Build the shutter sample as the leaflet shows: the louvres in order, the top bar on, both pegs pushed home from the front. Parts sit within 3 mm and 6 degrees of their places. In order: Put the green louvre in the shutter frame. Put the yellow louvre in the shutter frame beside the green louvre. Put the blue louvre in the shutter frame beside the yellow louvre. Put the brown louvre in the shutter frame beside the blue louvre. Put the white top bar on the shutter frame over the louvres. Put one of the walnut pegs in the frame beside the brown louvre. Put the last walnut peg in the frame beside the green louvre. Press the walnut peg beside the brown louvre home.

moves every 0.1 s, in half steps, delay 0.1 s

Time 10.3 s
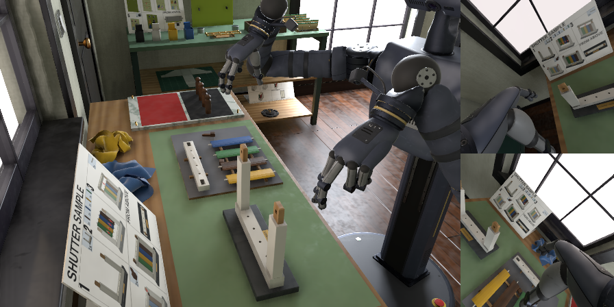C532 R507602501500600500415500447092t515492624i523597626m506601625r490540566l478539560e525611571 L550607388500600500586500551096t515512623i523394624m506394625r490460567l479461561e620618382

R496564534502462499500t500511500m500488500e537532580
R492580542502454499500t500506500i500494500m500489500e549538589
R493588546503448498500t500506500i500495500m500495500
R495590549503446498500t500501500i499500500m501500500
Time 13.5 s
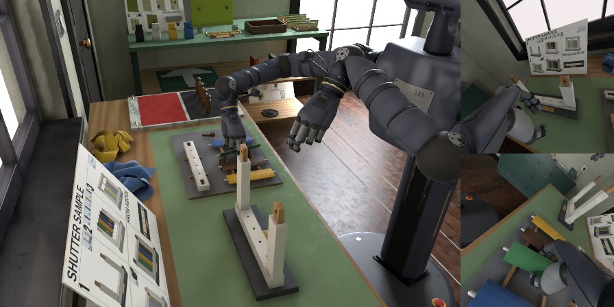C532 R505675534498600508527508404011t516538620i523564623m506565623r490540562l479539556e551624608 L540620455481597512556501583024t515473624i524434625m506433624r490460565l479461559e596596400

R502478499t500506499i499495499m499493499r500500497l500500498 L500500513t500504501i500497501m500498501r500500501l500500501e495490509
R502466496500502500500t500507498l500500498
R505456481497508492500t500509497i500495499m500494498r500501498
R510452461492514486500t500510497i500494499m500494498l500501499
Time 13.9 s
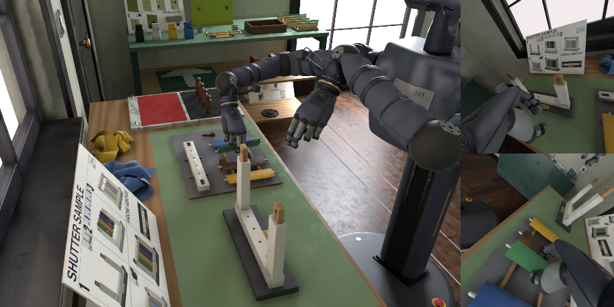C532 R505670534498600508527508404007t516539621i522561624m506561623r491540558l479540553e551623608 L540621459480597513554500584024t515473624i523433626m506433625r490460566l479461559e594593403

R516458436486526475500
R524466418481534466500t500511497i499494499m500493498r499501499l500501499
R529470407479538460500t500512496
R529472404479540460500i499493498m500494498r499501499
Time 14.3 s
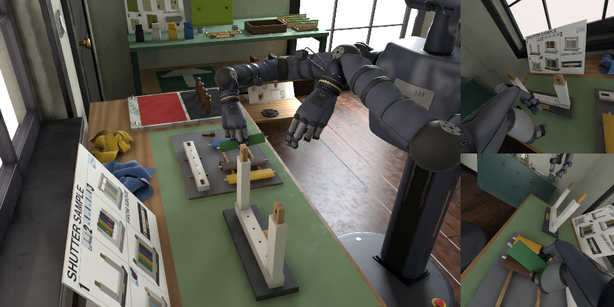C532 R509660520516599496509495401005t516540622i523559624m506560623r490541557l479541551e548627603 L540621459480597513554500584026t515474624i523432626m506433625r490460566l479461560e595593403

R531472403478542462500t500513495i499492498m500493498r500502499
R535472405478542462500
R535474405476542460500 L500500500
R535476405476542460500
